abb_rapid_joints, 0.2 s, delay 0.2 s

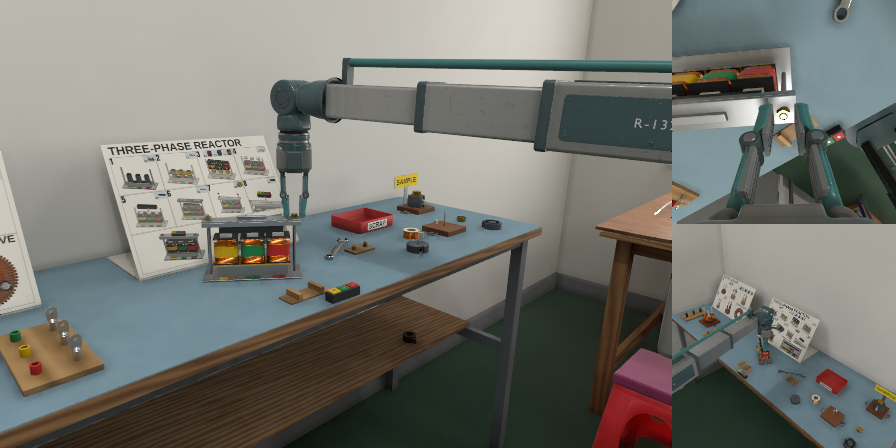R joints -10 92 172 172 0 -92 -133, 842 139 142, 0 0 -100, -61 -80 0, 20. Torso joints 655. Base. Camera 43 772 384, 70 -66 -26, -68 -73 1
MoveAbsJ [-10.0,91.7,172.0,172.1,0.0,-91.6,-132.8], vmax, fine, tool0;
g_MoveTo 20.2;
Set_torso [655.0];
Set_base [0.0,0.0,0.0];

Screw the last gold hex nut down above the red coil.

g_MoveTo 0.3;
Set_base [-0.2,0.0,0.0];
